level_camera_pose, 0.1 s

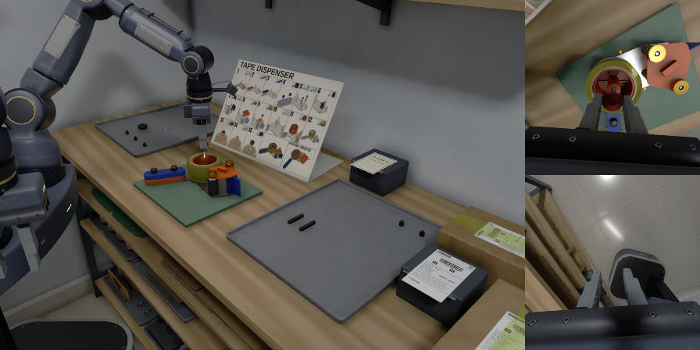R -329 376 446, 0 100 0, -94 0 -34, 30. L -166 483 1093, 0 100 0, 15 0 -99, 29. Base. Camera 607, 0 47 88, 100 0 0
R418594361500600500406500466030 L459621523500600500515500401029 B500500500

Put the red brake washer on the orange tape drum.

L459622523500600500515500401019
